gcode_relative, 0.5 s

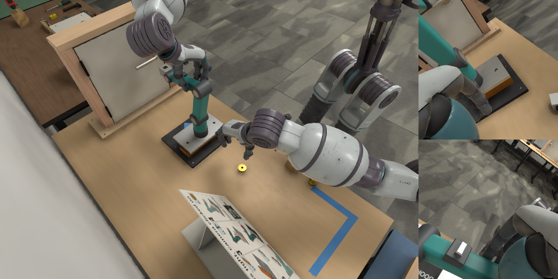R 580 -99 1050, 1 0 -100, -93 -37 -1, 28, tips 22 34 153, 30 82 154, 6 82 155. L 497 72 853, 0 0 -100, -36 93 0, 70, tips 22 -13 153, 30 -103 155, 6 -103 155. Base. Camera 736 520 1577, -18 -58 -80, -93 38 -6

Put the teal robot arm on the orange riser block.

T1 G91 G1 X0.1 Y1.3 Z-17.7 A0.0 B0.0 C0.0 S13.2
T2 G91 G1 X0.0 Y0.0 Z0.0 A0.0 B0.0 C0.0 S69.9
